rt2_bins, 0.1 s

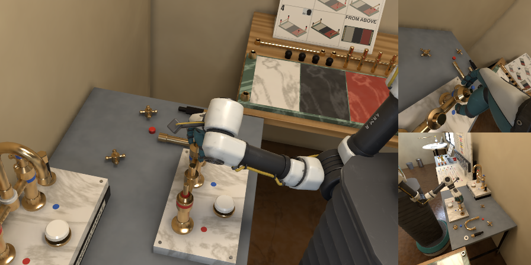R 406 -330 158, -1 0 -100, 18 -98 0, 50, tips 15 14 124, 24 79 126, 7 80 126, -10 40 66, -22 39 59. Base. Camera 531 430 938, -12 -72 -69, -99 8 8

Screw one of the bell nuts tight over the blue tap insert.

0 128 128 128 128 127 166 122 128 128 128 128 128 128 128 128 128 128 128 128 128 128 128 128 128 128
